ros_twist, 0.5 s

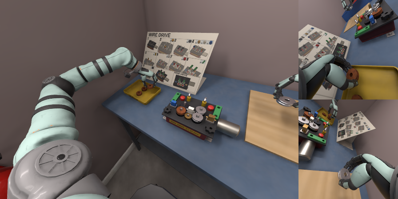R 596 -159 138, 0 -1 -100, 64 77 -1, 29, tips 12 17 104, 21 59 105, 5 60 105. L 559 345 64, 0 -1 -100, -64 77 0, 29, tips 13 -17 105, 21 -59 105, 5 -59 105. Base. Camera 192 51 414, 54 47 -70, 55 -83 -13

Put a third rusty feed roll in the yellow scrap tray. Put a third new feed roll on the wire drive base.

right_twist: {linear: {x: -0.083, y: 0.223, z: 0.025}, angular: {x: 0.00, y: 0.00, z: 0.40}}
right_gripper: {position: 0.015}
right_thumb: {thumb_x: 0.000, thumb_y: 0.000, thumb_z: 0.000}
right_index: {index_x: 0.000, index_y: 0.000, index_z: 0.000}
right_middle: {middle_x: 0.000, middle_y: 0.000, middle_z: 0.000}
left_twist: {linear: {x: 0.002, y: 0.009, z: -0.023}, angular: {x: -0.01, y: 0.00, z: 0.16}}
left_gripper: {position: 0.014}
left_thumb: {thumb_x: 0.000, thumb_y: 0.000, thumb_z: 0.000}
left_index: {index_x: 0.000, index_y: 0.000, index_z: 0.000}
left_middle: {middle_x: 0.000, middle_y: 0.000, middle_z: 0.000}
cmd_vel: {linear: {x: 0.000, y: 0.000}, angular: {z: 0.000}}
